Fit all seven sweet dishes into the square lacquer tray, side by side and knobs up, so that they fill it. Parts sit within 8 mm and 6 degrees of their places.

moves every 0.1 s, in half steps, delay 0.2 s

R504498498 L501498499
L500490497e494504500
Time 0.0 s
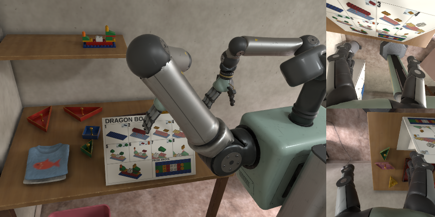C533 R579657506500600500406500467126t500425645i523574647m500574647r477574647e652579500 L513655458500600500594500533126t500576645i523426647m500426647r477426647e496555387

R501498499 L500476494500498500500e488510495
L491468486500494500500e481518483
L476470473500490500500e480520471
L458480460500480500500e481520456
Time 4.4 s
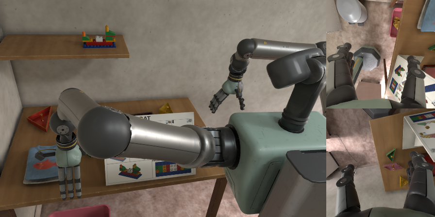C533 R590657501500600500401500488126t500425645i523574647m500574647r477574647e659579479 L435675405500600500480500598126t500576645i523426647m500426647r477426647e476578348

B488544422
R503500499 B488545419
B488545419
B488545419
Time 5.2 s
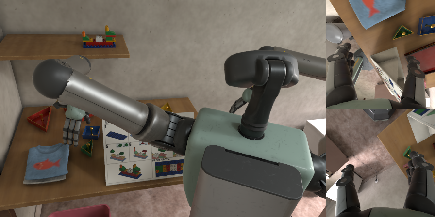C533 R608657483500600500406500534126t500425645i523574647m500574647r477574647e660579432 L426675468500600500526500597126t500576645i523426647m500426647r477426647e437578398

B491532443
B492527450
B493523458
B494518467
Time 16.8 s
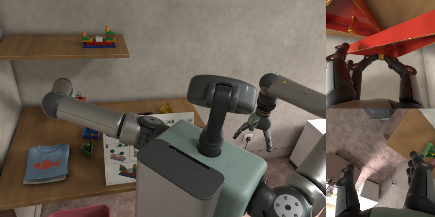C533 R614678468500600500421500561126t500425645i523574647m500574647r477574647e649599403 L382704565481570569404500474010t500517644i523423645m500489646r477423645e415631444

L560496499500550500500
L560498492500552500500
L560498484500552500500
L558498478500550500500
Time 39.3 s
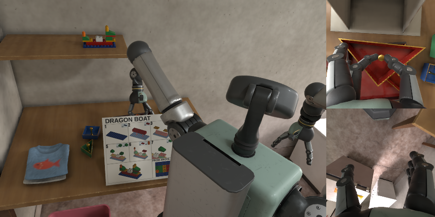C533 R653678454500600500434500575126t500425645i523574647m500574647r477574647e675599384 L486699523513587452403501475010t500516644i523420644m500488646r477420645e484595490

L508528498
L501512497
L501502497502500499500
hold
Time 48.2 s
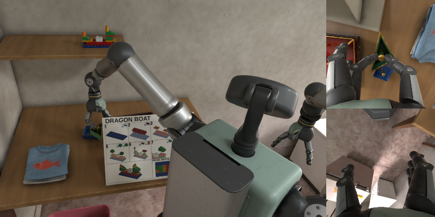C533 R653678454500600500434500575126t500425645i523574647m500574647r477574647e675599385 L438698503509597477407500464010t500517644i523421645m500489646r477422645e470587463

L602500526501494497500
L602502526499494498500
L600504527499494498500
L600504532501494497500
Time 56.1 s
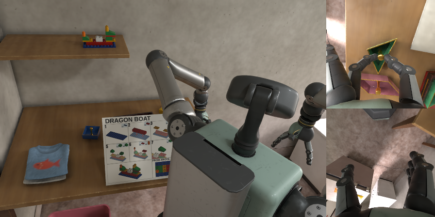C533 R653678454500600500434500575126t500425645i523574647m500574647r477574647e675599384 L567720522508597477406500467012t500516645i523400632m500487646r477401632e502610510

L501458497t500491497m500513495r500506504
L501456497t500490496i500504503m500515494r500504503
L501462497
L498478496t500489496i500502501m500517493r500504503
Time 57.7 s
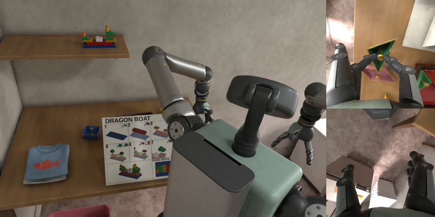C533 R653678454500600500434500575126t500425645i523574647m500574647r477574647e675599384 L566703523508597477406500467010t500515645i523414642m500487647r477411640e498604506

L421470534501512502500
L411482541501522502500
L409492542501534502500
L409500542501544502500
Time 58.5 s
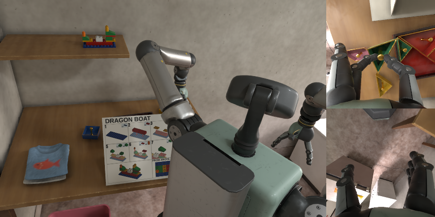C533 R653678454500600500434500575126t500425645i523574647m500574647r477574647e675599384 L533694539500597476400500499010t500515645i523414642m500487647r477411640e493596497

L407510514501548502500
L403508516503548501500
L400508518503548501500e507486492
L400510518501550502500
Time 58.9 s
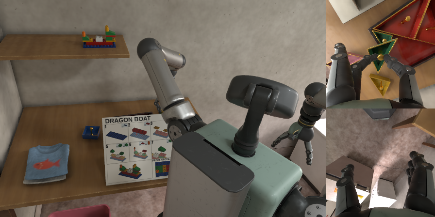C533 R653678454500600500434500575126t500425645i523574647m500574647r477574647e675599384 L514697544491597478406499533010t500515645i523413642m500487647r477411640e494593495

L404516518501548502500
L412520516503544501500
L426524512503530501500
L444526507503518501500
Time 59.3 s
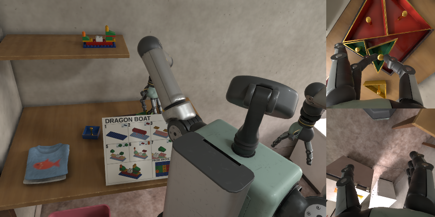C533 R653678454500600500434500575126t500425645i523574647m500574647r477574647e675599384 L492700548484597483424499565010t500515645i523413642m500487647r477411640e494591494

L465524506
L483520502
L495510498
hold
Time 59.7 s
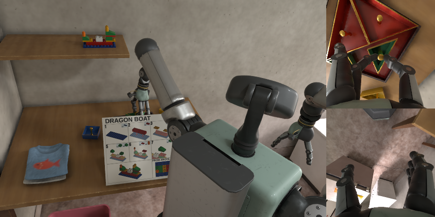C533 R653678454500600500434500575126t500425645i523574647m500574647r477574647e675599384 L479706551482597487435498576010t500515645i523413642m500487647r477411640e492594495

L501496497500502500500
hold
hold
hold
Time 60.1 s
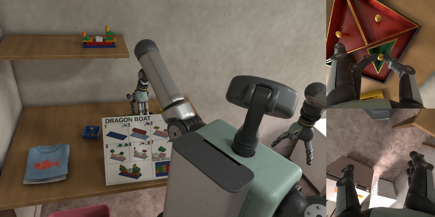C533 R653678454500600500434500575126t500425645i523574647m500574647r477574647e675599384 L478708551481597487436498577010t500515645i523413641m500487647r477411640e491595495

L500504496502498499500
L499512494504496498500
L500518496
L500520496
L501522497
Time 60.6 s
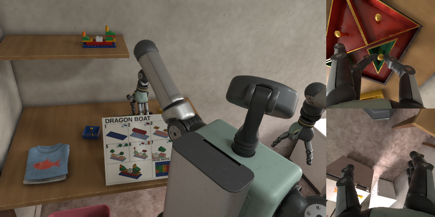C533 R653678454500600500434500575126t500425645i523574647m500574647r477574647e675599384 L478709551482598488435497576010t500515645i523413641m500487647r477411640e490595495

L501522497
L500520496
L500516496
L502512495
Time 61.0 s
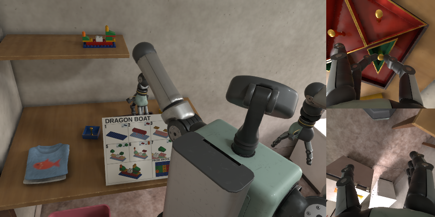C533 R653678454500600500434500575126t500425645i523574647m500574647r477574647e675599384 L479715551482598488434497575010t500515645i523413641m500487647r477411640e489598497

L502508495
hold
Lt500490496i500498499m500515494
Lt500489496m500516493
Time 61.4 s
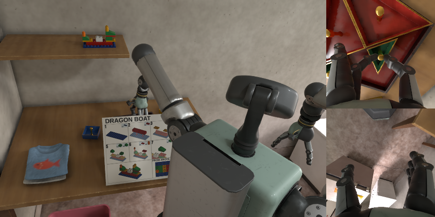C533 R653678454500600500434500575126t500425645i523574647m500574647r477574647e675599384 L479718551482598488434497575010t500515645i523413641m500487647r477411640e488600497

hold
Lt500492497m500512495
L498502496t500497499i500501500m500504499
Lt500501500m500499500
hold
Lt500501500i500499500
L501500497t500502500m500499500
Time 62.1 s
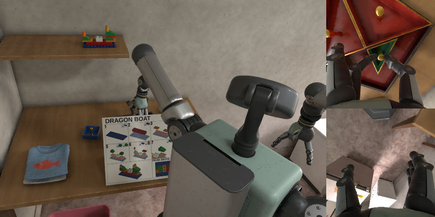C533 R653678454500600500434500575126t500425645i523574647m500574647r477574647e675599384 L479718550482598488434497575013t500516645i523413641m500486647r477411640e488600497

L501496497t500504500m500497500
L500484496t500508500i500496497m500492499r500495497
L499468494t500511500i500493495m500490499r500493495
L499456489t500510500i500490492m500490500r500491493
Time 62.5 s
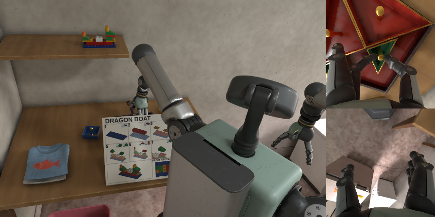C533 R653678454500600500434500575126t500425645i523574647m500574647r477574647e675599384 L479718550482598488434497575017t500518645i523412640m500484647r477411640e488600497

L497454479500502500500t500506500
L491458458499512498500i500493494r500493494
L484466435501522497500i500492493m500499500r500493494
L474480428501532497500r500493494
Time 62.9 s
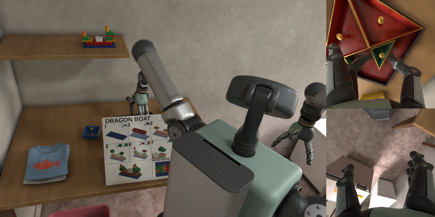C533 R653678454500600500434500575126t500425645i523574647m500574647r477574647e675599384 L478709548482598488436497577037t500528645i523405636m500474646r477404635e489594493

L466498434501540497500i500496496r500496496
L450516451501544497500i500496497r500498498
L433528463501550497500r500499499
L414528475499556498500
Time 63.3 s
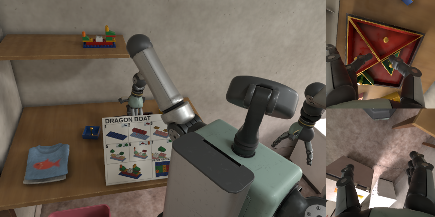C533 R653678454500600500434500575126t500425645i523574647m500574647r477574647e675599384 L472707534482598494458498591038t500529645i523400632m500473646r477399630e485585481

L400520482500560500500i500499499
L396502486501562502500
L394488487502564504500
L397476485501562506500
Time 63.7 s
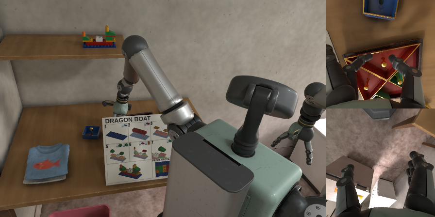C533 R653678454500600500434500575126t500425645i523574647m500574647r477574647e675599384 L452712529482598501499498600038t500529645i523397629m500473646r477397629e481585477

L402472485500558509500
L415474486501544506500
L429480488500530504500
L452488492502516504500
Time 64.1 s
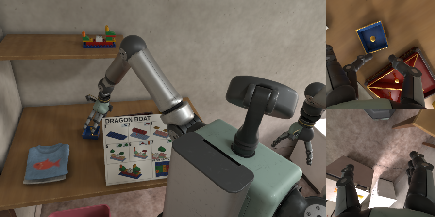C533 R653678454500600500434500575126t500425645i523574647m500574647r477574647e675599384 L430708527480597510542500591038t500529645i523397629m500473646r477397629e480585474

L470496492501506502500
L486500494
hold
hold
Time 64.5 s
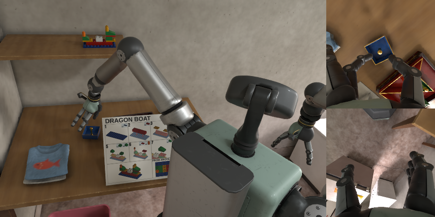C533 R653678454500600500434500575126t500425645i523574647m500574647r477574647e675599384 L421706526480597512552500586038t500529645i523397629m500473646r477397629e478586472

hold
hold
L501510497t500497500m500503500
L502524495t500495500m500505500
L502536495
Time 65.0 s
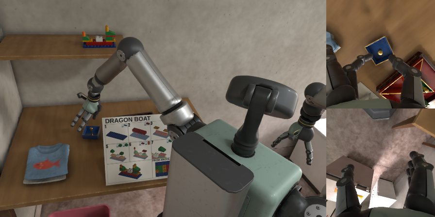C533 R653678454500600500434500575126t500425645i523574647m500574647r477574647e675599384 L421706526479597512552500586038t500529645i523397629m500473646r477397629e477586473

L503542496t500496500m500505500
L501540497t500496500m500505500
L500536496t500496500m500505500
L498522496t500496500m500505500
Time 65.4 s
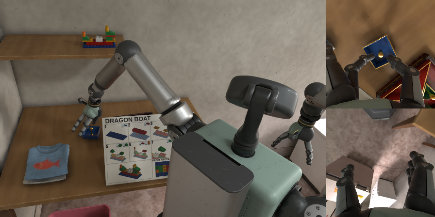C533 R653678454500600500434500575126t500425645i523574647m500574647r477574647e675599384 L421716525480597512552500586026t500523645i523397629m500480646r477397629e475591475

L501510497t500496500m500505500
L501502497t500496500m500505500
Lt500496500m500505500
Lt500496500m500505500
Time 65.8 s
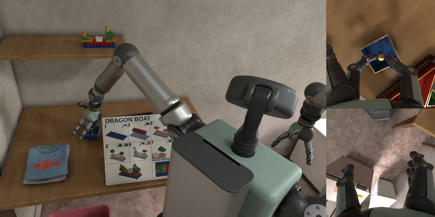C533 R653678454500600500434500575126t500425645i523574647m500574647r477574647e675599384 L421719525480597512552500586017t500519645i523397629m500485646r477397629e474593477

L499498498t500501500m500501500
Lt500497499i500502502m500507497r500502501
L499498498t500493497i500506505m500513494r500505505
L499490498t500489496m500516493r500506505
L501480497i500506505m500514494r500506505
L501466497i500506505m500514494r500506505
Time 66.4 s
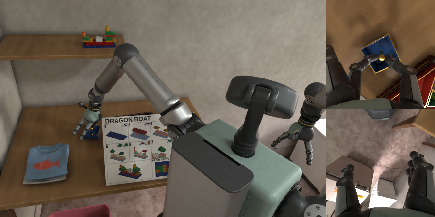C533 R653678454500600500434500575126t500425645i523574647m500574647r477574647e675599384 L421719525480597512552500586011t500517645i523401632m500488646r477400632e474593476

L500458496i500506505r500507505
L500458496i500507505r500507505
L499464498r500506504
L500480500r500506504
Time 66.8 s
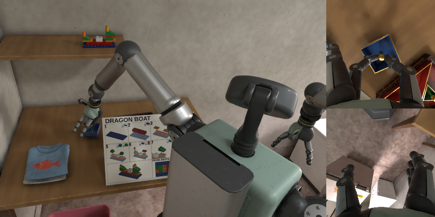C533 R653678454500600500434500575126t500425645i523574647m500574647r477574647e675599384 L421714525479597512552500586011t500517644i523406637m500488646r477407637e475590475

Lt500490496i500502501
L499498498
Li500503501r500501500
Li500504502
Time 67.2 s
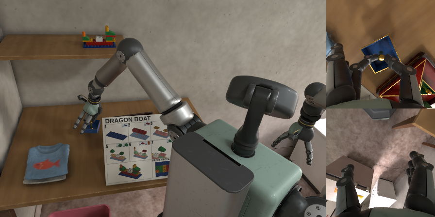C533 R653678454500600500434500575126t500425645i523574647m500574647r477574647e675599384 L421709525480597512552500586010t500517644i523412640m500488646r477414642e477587474

Li500504502
L501496497i500505503r500503501
L506486499r500504502
L512478503r500505502
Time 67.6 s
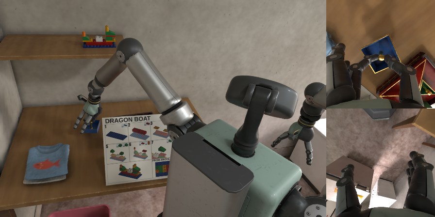C533 R653678454500600500434500575126t500425645i523574647m500574647r477574647e675599384 L421709525480597512552500586010t500517644i523416642m500488646r477415642e477587474

L529484508
L545494516r500504501
L555502522498502501500
L560500527498506501500
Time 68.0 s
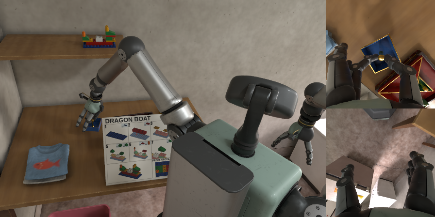C533 R653678454500600500434500575126t500425645i523574647m500574647r477574647e675599384 L424706527479597512552500586010t500517644i523419644m500488646r477421644e479585473

L568488529499512498500
L575474530500518500500
L586470527500520500500
L597476522500520500500
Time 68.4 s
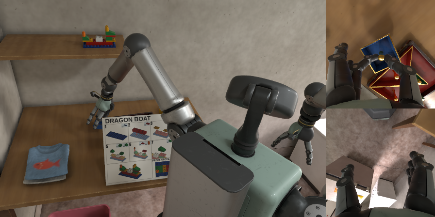C533 R653678454500600500434500575126t500425645i523574647m500574647r477574647e675599384 L437706533480597512556501583010t500517644i523420645m500488646r477423645e484582476

L603484519500522500500
L604492516499522498500
L604498516499522498500e503496496
L604500516500522500500e474510493
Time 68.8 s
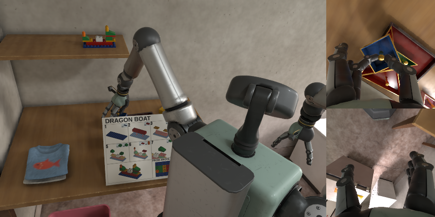C533 R653678454500600500434500575126t500425645i523574647m500574647r477574647e675599384 L458701538481597515568502573010t500517644i523420645m500488646r477423645e492576476

L601506515500520500500e458526500
L596510515500518500500e454538511
L580518514499514498500e459546522
L563522510500510500500e476540529
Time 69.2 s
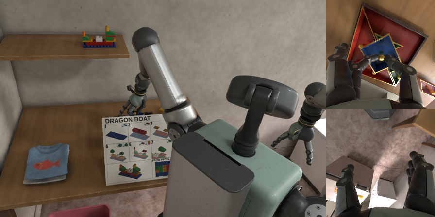C533 R653678454500600500434500575126t500425645i523574647m500574647r477574647e675599384 L481702542484597517579502562010t500516644i523420645m500488646r477423645e489578475

L538522506
L518520500500502500500
L507512497
L503502496
